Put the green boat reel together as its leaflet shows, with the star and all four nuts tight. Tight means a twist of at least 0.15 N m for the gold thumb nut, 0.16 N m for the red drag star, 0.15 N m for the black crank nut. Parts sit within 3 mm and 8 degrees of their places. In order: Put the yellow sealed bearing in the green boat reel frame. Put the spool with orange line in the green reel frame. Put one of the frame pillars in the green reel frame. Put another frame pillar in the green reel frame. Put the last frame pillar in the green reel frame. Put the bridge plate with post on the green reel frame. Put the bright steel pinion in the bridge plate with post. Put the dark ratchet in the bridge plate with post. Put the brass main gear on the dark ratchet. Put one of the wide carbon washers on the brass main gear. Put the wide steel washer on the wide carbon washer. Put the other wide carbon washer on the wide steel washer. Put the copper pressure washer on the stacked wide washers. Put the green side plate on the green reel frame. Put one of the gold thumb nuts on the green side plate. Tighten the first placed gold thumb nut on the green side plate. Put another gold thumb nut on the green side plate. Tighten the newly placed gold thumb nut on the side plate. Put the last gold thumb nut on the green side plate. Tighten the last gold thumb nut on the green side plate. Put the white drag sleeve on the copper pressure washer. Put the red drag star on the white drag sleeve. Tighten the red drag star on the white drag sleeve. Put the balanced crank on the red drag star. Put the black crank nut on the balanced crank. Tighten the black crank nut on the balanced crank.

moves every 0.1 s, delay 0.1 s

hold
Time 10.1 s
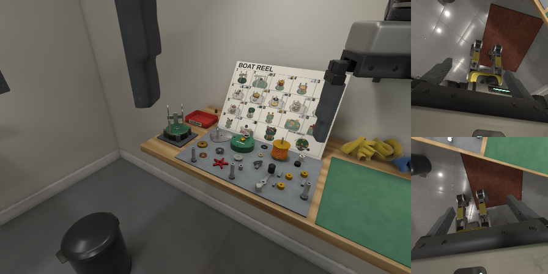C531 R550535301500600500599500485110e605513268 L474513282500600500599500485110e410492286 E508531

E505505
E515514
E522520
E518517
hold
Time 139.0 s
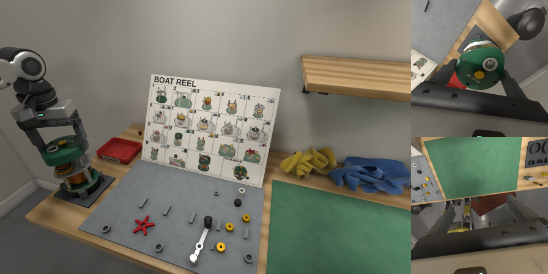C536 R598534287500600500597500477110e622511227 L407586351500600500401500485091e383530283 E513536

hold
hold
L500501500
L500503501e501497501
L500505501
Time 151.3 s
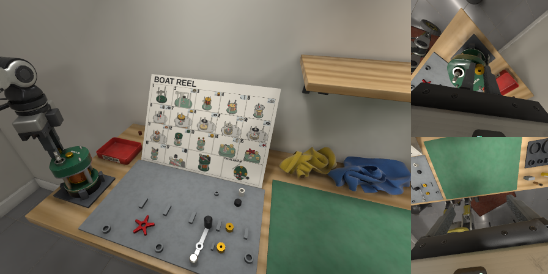C536 R598534287500600500597500477110e622511228 L398590354500600500473500596019e384528284 E513536

L500502500500555500500
L500502500500555500500
L500502500500555500500
L500502499500555500500
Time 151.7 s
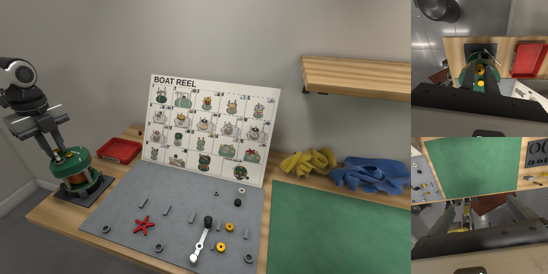C536 R598534287500600500597500477110e622511228 L398590354500600500562500579019e384528284 E513536

L500502499500555500500
L500502499500555500500e500499500
L500501499500555500500
L500501499499556500500
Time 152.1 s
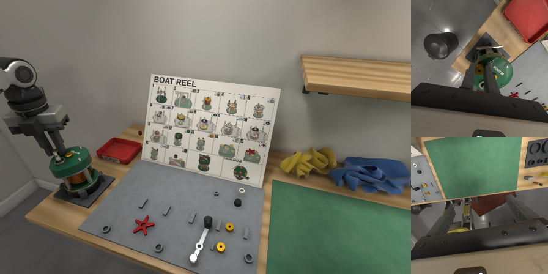C536 R598534287500600500597500477110e622511228 L398590354500600500600500507019e383528283 E513536

L500501499499556500500
L500501499500555500500e500498500
L499501499500555500500
L499501499500555500500
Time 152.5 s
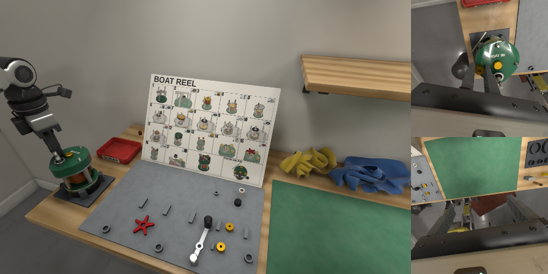C536 R598533287500600500597500477110e622511228 L398590354500600500578500438019e383528283 E513536

L499501499500555500500
L499501499500555500500
L499501499500555500500
L499501499500555500500e500499500
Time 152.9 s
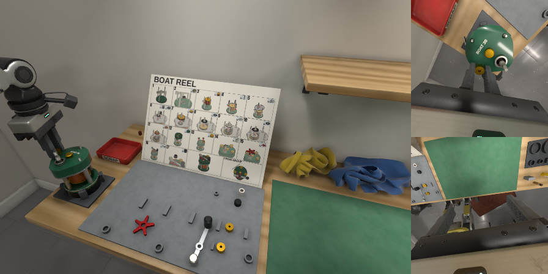C536 R598534287500600500597500477110e622511227 L398590354500600500506500400019e383529283 E513536

L499501500500555500500
L499501500500556500500
L499501500500556500500
L499501500500555500500e500498499
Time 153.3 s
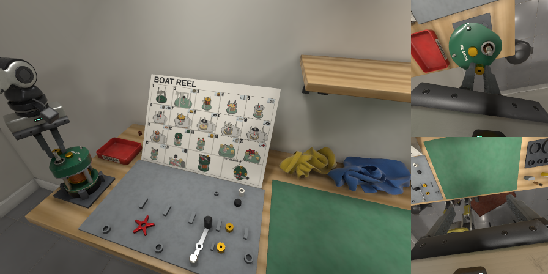C536 R598534287500600500597500477110e622511228 L398590354500600500422500437019e383530283 E513536

L499501500500551500500
L499501500500532500500
hold
hold
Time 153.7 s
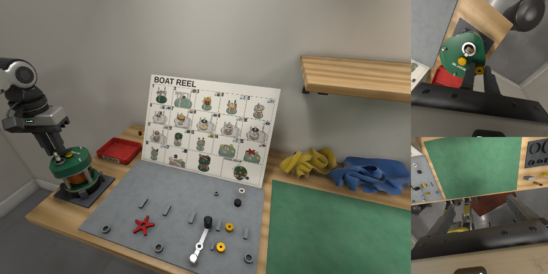C536 R598534287500600500597500477110e622511228 L398590354500600500400500501019e383529283 E513536

L499501500500500500500
hold
L499501500500500500514
L499501500500500500507
L500500500500495500500
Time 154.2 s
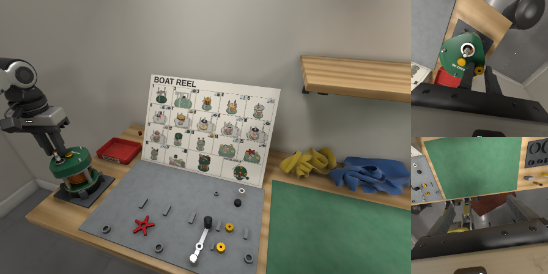C536 R598534287500600500597500477110e622511228 L397590354500600500400500503033e383529283 E513536

L501499500500475500500
L501499500500454500500
L500500500500444500500e500498499
L500500500500441500500
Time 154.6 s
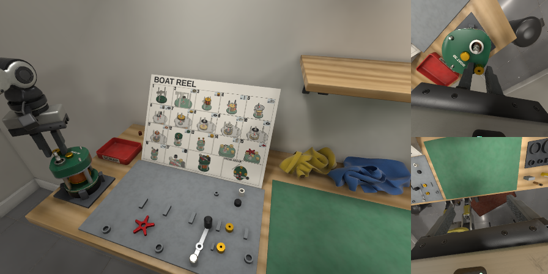C536 R598534287500600500597500477110e622511228 L398590354500600500410500457026e383530283 E513536

L500499500500441500500
L500500500500442500500
L500501500500442500500e500498499
L500500500500441500500
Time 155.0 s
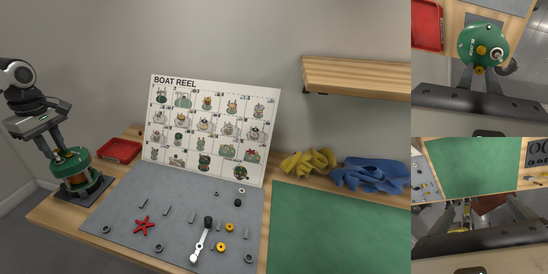C536 R598534287500600500597500477110e622511228 L397590354500600500467500406026e383530283 E513536

L501499500500441500500
L500500500500442500500
L500501500500442500500e501497502
L500501500499441500500
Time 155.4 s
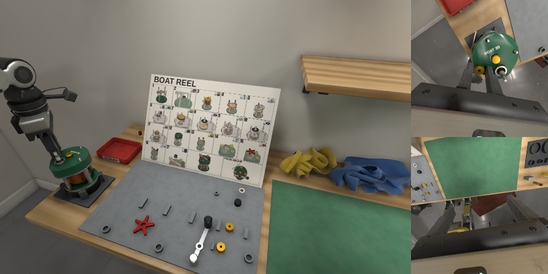C536 R598533287500600500597500477110e622511228 L398590354500600500562500421026e383529283 E513536

L500499500500441500500
L500500500500442500500
L500500500500442500500
L500500500500441500500e501496501
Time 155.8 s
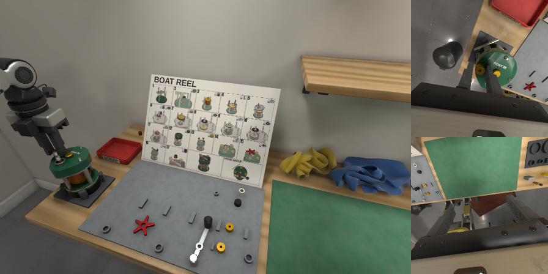C536 R598534287500600500597500477110e622511228 L398590354500600500599500487026e383529283 E513536

L500500500500441500500
L501500500500442500500
L500501500500442500500
L500500500500441500500
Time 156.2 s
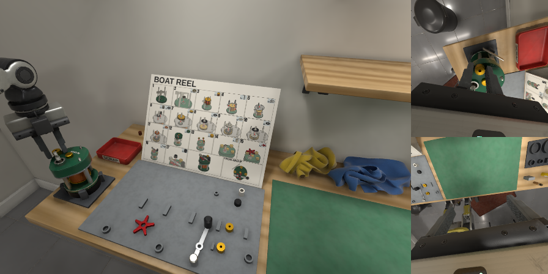C536 R598534287500600500597500477110e622511228 L398590354500600500564500577026e383528283 E513536

L500500500500441500500e500498499
L500500500500442500500
L500499500500442500500
L500500500500441500500e500498499
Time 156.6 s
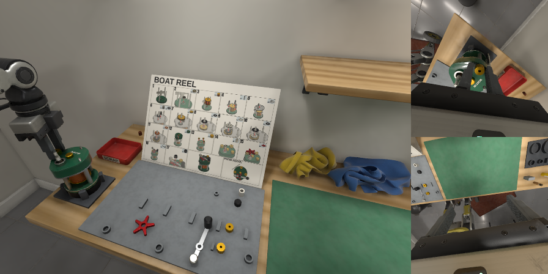C536 R598534287500600500597500477110e622511228 L398590354500600500480500598026e384528283 E513536

L500500500500441500500
L500500500500446500474
L499500500500466500500
hold
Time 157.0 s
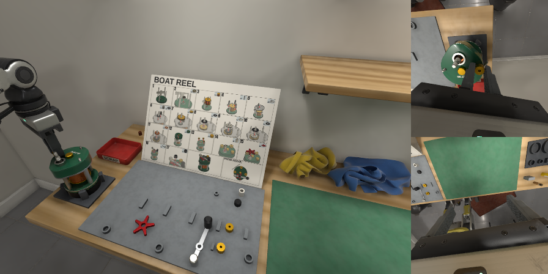C536 R598534287500600500597500477110e622511227 L398590354500600500415501553019e384528283 E513536

hold
L500500500500504500500
L500501500500525500500
L500501500500547500500e501498501
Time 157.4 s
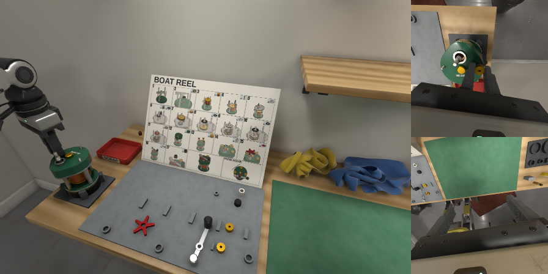C536 R598534287500600500597500477110e622511227 L398590354500600500414500551019e383528283 E513536

L500501500500556500500
L500501500500558500500
L499501500500559500500
L499501500500559500500e500498499
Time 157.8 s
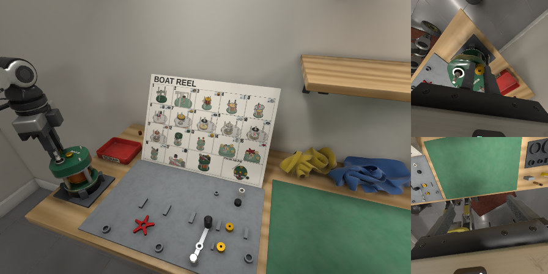C536 R598533287500600500597500477110e622511228 L398590354500600500475500597019e384528284 E513536

L500501500500558500500
L500501500500558500500
L500501500500559499500
L500501500500559500500
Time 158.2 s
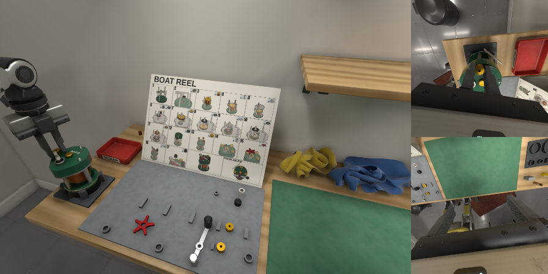C536 R598533287500600500597500477110e622511228 L398590354500600500568500573019e384528284 E513536

L500501500500559500500e500500500
L500501500500559500500
L500501500500558500500
L500501500500558500500e500500500
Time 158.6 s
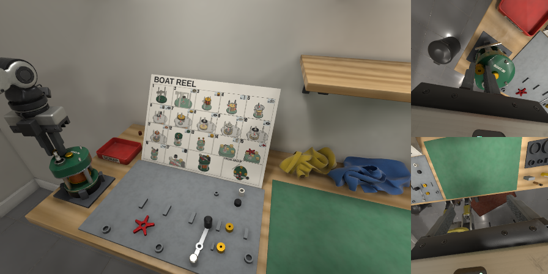C536 R598534287500600500597500477110e622511228 L398590354500600500600500492019e383529283 E513536

L500501500500559500500
L500501500500559500500
L500501500500558500500
L500501500500558500500e500498499
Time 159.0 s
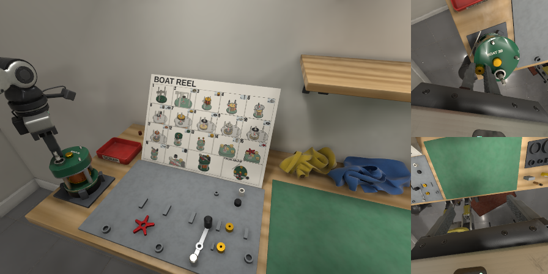C536 R598534287500600500597500477110e622511228 L398590354500600500557500418019e383529283 E513536

L500500500500559500500
L500500500500559500500
L500500500500559500500
L500500500500559500500
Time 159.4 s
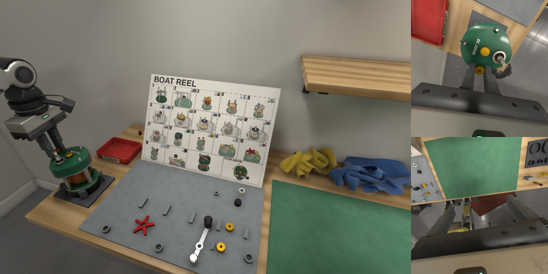C536 R598533287500600500597500477110e622511228 L398590354500600500482500402019e383529283 E513536

L500500500500558500500e500498499
L500500499500558500500
L500500500500559500500
L500500500500555500500
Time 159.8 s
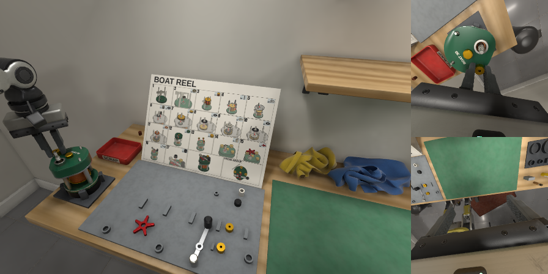C536 R598534287500600500597500477110e622511227 L398590354500600500407500462019e383529283 E513536

L500500500500534500500
hold
hold
L500500499500500500500
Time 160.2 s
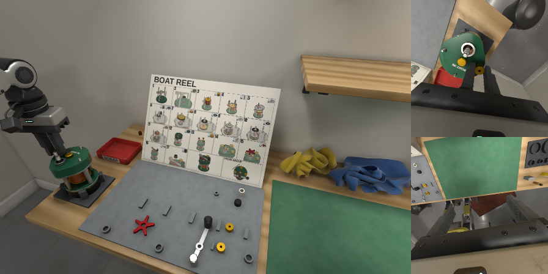C536 R598534287500600500597500477110e622511228 L398590354500600500400500503019e383530283 E513536

hold
L500500500500500500515
L500500500500500500507
hold
L500500500
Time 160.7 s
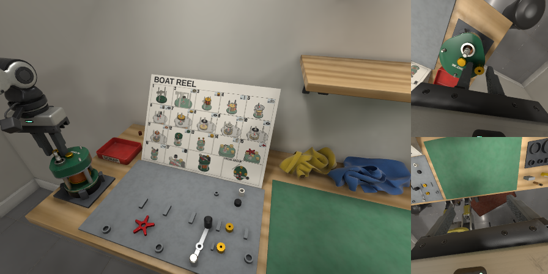C536 R598534287500600500597500477110e622511228 L398590354500600500400500503029e383530283 E513536

L500500500500496500500
L500500500500475500500e501496501
L500500500500453500500
L500500500500443500500
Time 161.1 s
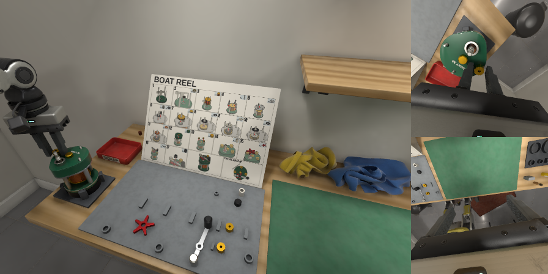C536 R598533287500600500597500477110e622511228 L398590354500600500403500477026e383529283 E513536

L499501500500442500500
L499500500500442500500
L500500500500441500500e501497502
L501500500500441500500
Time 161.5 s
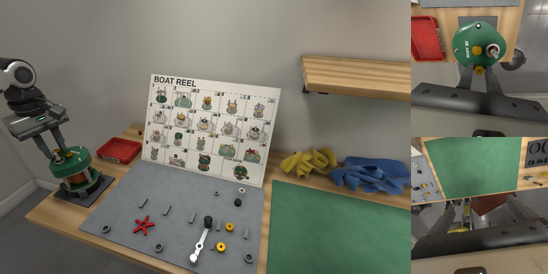C536 R598533287500600500597500477110e622511228 L397590354500600500447500415026e383530283 E513536

L501500500500442500500
L500500500499442500500
L499500500500441500500e501497502
L500500500500441500500
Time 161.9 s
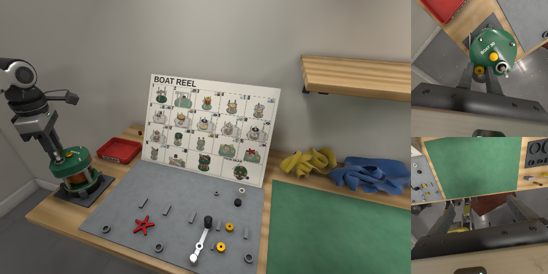C536 R598533287500600500597500477110e622511228 L398590354500600500543500410026e383529283 E513536

L501500500500442500500
L500501500500442500500
L500500500500441500500
L500500500500441500500e501497501
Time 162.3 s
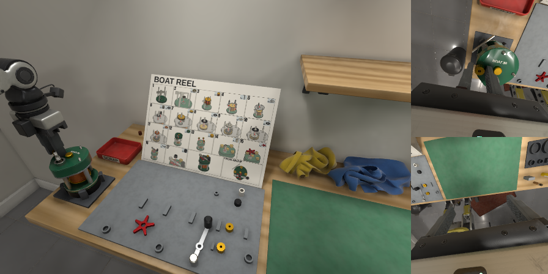C536 R598534287500600500597500477110e622511227 L398590354500600500597500477026e383529283 E513536

L499500500500442500500
L500499500500442500500
L500500499500441500500
L500500500500441500500e500498499
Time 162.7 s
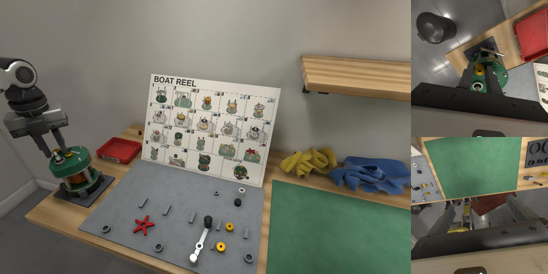C536 R598533287500600500597500477110e622511228 L398590354500600500579500561026e383528283 E513536

L500500500500442500500
L500500500500442500500
L500500500500441500500
L500500500500441500500e500498499
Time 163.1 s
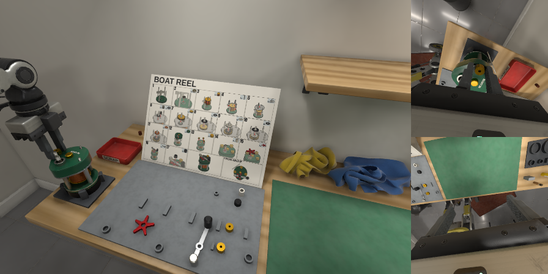C536 R598534287500600500597500477110e622511228 L398590354500600500502500600026e384528283 E513536

L500500500500442500500
L500500500501442500500
L500500500500445500474e500498499
L500500500500466500500
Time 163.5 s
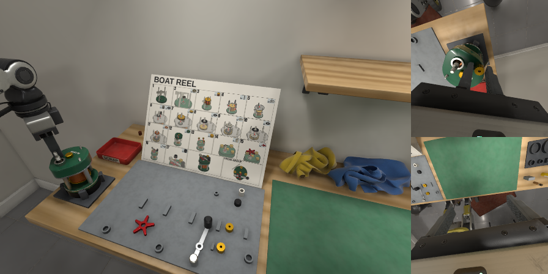C536 R598534287500600500597500477110e622511228 L398590354500600500431500573026e383528283 E513536

hold
L500499501500498500500
L500499501500504500500
L500499501500525500500
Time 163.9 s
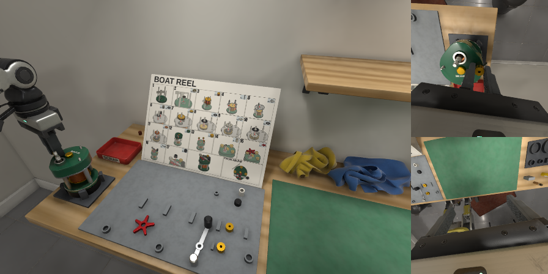C536 R598533287500600500597500477110e622511228 L398590353500600499413500549019e384527283 E513536

L500499501501547500500
L500499501501557500500
L500499501500559500500e501498501
L501499500500559500500
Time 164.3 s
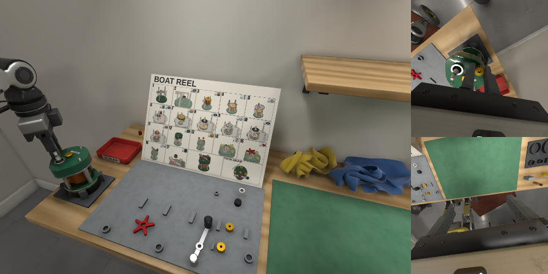C536 R598533287500600500597500477110e622511228 L397590354500600500464500593019e383528283 E513536

L501499500500559500500
L501499500500559500500
L501499499500558500500e500498500
L501499499500558500500
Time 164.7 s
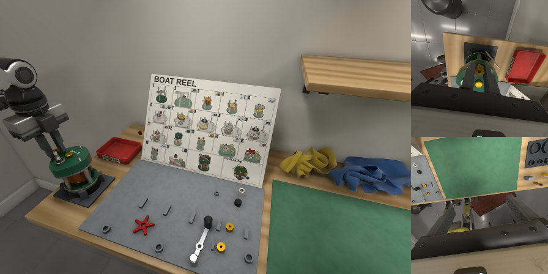C536 R598533287500600500597500477110e622511227 L398590354500600500551500586019e383528283 E513536

L501499499499559500500
L500499499499559500500
L500499499500559500500
L500499498500558500500e500499501
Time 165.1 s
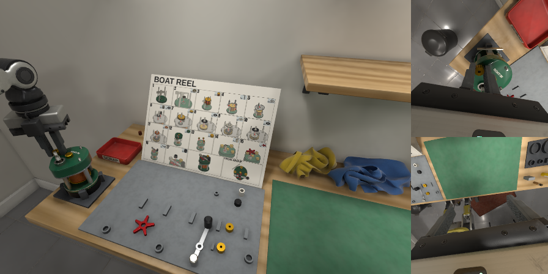C536 R598534287500600500597500477110e623511227 L398591354500600500597500525019e384529283 E513536

L500499498499558500500
L499499498499559500500
L499499499500559500500
L499499499500558500500e500499500
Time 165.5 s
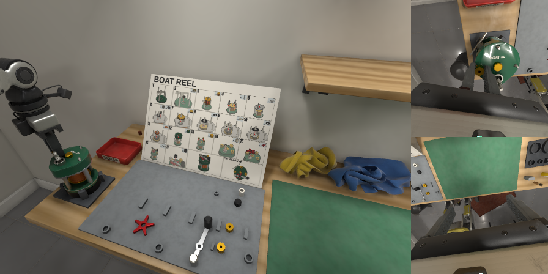C536 R598534287500600500597500477110e622511227 L398591354500600500573500432019e383529283 E513536

L499499499500558500500
L498499499500558501500
L498499500500558501500
L498499500500559500500e500499499
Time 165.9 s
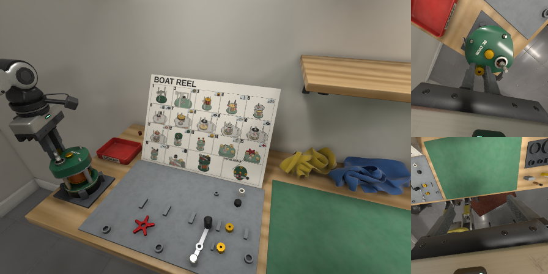C536 R598534287500600500597500477110e622511227 L398591354500600500493500400019e383529283 E513536

L498499500500559500500
L498499500501558500500
L499499501501558500500
L499499501501559500500e500498499
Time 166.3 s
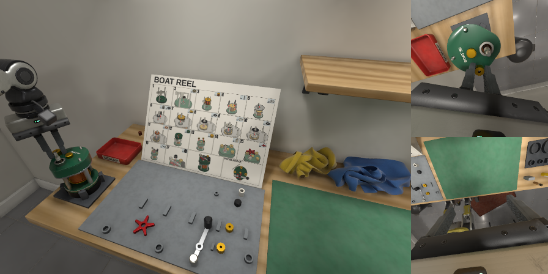C536 R598534287500600500597500477110e622511227 L398591353501600499418500443019e383530283 E513536

L499499501501555500500
L499499501501533500500
L499499501501511500500
hold
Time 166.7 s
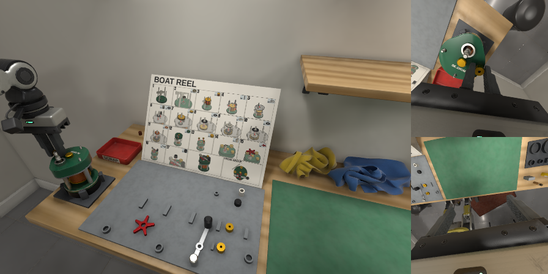C536 R598534287500600500597500477110e622511228 L398591353500600499400500501019e383530283 E513536

hold
L499499501501500500515
L499499501501500500507
hold
